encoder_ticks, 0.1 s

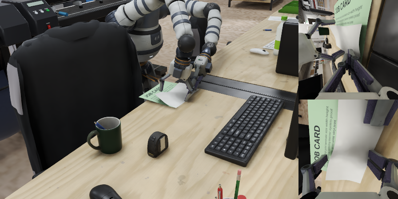R joints 135 -11 -31 90 31 -56 42, 389 -324 17, -21 -5 -98, 95 22 -22, 109. L joints 103 0 59 77 21 -10 -16, 421 -223 23, 9 -89 -46, -6 45 -89, 0. Torso joints 429. Camera 982 -1301 594, -53 71 -46, 81 58 -4
3585,1923,1690,3078,2405,1406,2525,109,3218,2053,2719,2920,2291,1933,1863,0,429

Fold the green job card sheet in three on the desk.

3607,1910,1678,3108,2423,1404,2502,117,3209,2054,2721,2916,2287,1935,1857,0,429
